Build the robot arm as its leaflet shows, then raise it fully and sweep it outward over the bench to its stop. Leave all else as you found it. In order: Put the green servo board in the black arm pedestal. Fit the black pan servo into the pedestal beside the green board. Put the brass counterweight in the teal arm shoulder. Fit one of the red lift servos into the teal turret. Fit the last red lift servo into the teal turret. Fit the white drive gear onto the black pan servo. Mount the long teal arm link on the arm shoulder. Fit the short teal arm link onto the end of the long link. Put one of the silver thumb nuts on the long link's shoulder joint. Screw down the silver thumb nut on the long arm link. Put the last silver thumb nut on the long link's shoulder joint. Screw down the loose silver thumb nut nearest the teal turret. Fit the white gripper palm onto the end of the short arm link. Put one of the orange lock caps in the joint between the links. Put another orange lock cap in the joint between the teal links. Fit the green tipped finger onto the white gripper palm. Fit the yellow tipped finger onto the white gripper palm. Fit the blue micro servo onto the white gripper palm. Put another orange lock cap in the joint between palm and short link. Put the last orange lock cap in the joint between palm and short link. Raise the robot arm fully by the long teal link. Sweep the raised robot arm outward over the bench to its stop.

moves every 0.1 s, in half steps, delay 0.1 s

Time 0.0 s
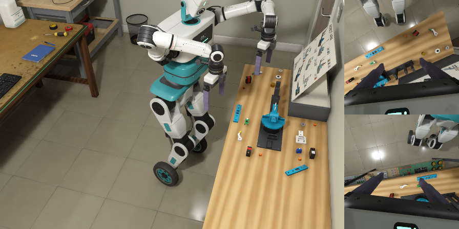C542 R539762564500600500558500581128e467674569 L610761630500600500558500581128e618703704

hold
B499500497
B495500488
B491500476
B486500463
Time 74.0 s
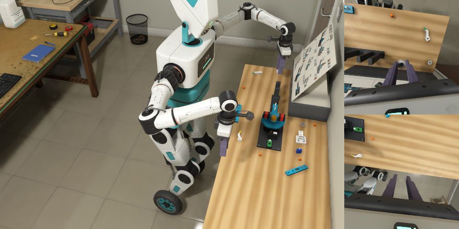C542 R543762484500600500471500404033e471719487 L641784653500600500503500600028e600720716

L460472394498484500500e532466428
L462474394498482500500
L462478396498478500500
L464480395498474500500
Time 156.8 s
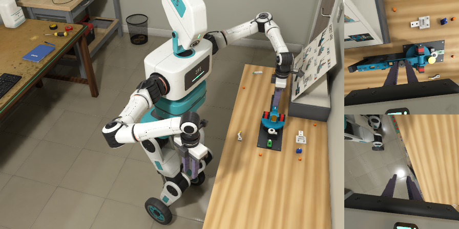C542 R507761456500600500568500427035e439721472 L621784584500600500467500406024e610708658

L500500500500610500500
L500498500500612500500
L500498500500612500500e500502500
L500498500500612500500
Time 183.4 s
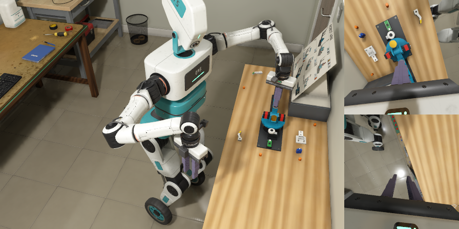C542 R507761456500600500568500427035e439721472 L619780576500600500410500544000e613715651

L500500500500392500500
L500500500500390500500e498490500
L500500500500390500500
L500500498500392500500
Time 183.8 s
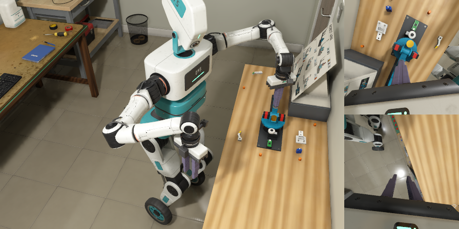C542 R507761456500600500568500427035e439721472 L619780576500600500407500463000e613714651

L500502500500392500500e498492502
L502500500500390498500
L500498500500390498500
L500500500500392500500e498492500
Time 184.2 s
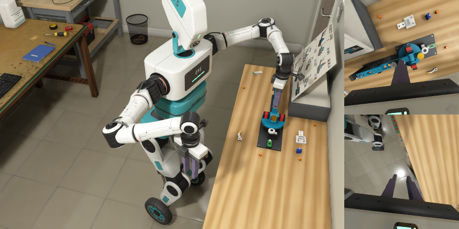C542 R508761456500600500568500427035e439721472 L619780576500600500464500407000e613712651

L500500500500392500500
L500500500500390500500
L498502500500390500500e498490498
L500500500500390500500
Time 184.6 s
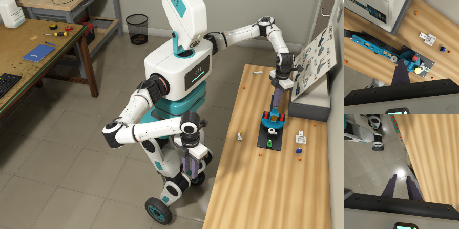C542 R507761456500600500568500427035e439721472 L619780576500600500544500410000e612711651

L500500500500396500500
L500500500500414500500e496486500
L500500500500438500500
L500504500500466500500
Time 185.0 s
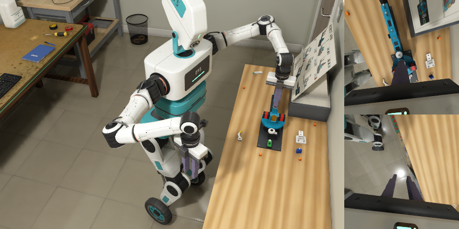C542 R508761456500600500568500427035e439721472 L619780577500600500594500465000e612708651

L500512500
L500512500
L500508500
hold
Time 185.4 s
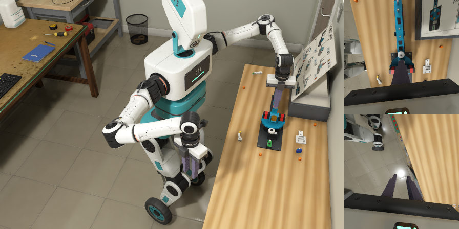C542 R507761456500600500568500427035e439721472 L619782576501600500598499480000e612708651

L500510500
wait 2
L500508500500530500500
L498508502500564500500
L498510502500588500500
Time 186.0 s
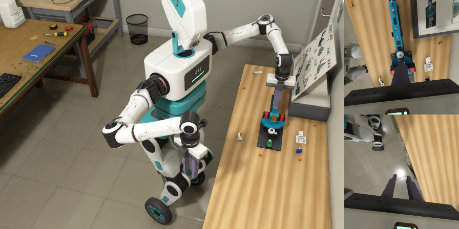C542 R507761456500600500568500427035e439721472 L619782576501600500594499465000e612709651

L498510500500604502500
L498510500500610502500
L498510500500612500500e502508500
L498510500500612500500e502508500
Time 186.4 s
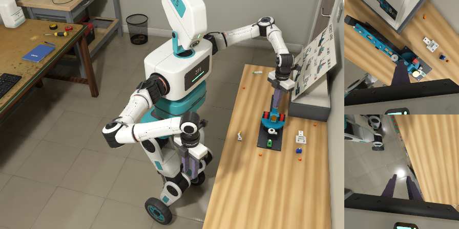C542 R507761456500600500568500427035e439721472 L619782576500600500544500410000e612711651

L498510500500612500500e502510500
L498510500500612502500e502510502
L498510500500612502500
L498510502500612500500
